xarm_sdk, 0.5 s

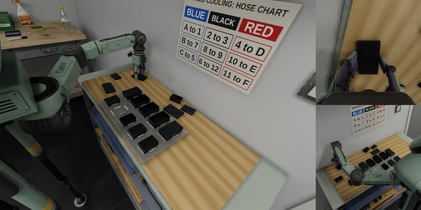R 767 299 880, 0 1 -100, -93 -38 -1, 57. Base. Camera 280 -469 1392, 51 57 -65, 78 -62 7
arm.set_servo_cartesian([766.9, 299.1, 880.2, -179.7, 0.2, -67.7])
arm.set_gripper_position(405)
base.move(0.0, 0.0, 0.0)

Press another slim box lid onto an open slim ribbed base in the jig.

arm.set_servo_cartesian([762.9, 293.4, 911.4, -179.5, -0.3, -65.2])
arm.set_gripper_position(341)
base.move(-0.2, 0.2, 0.0)
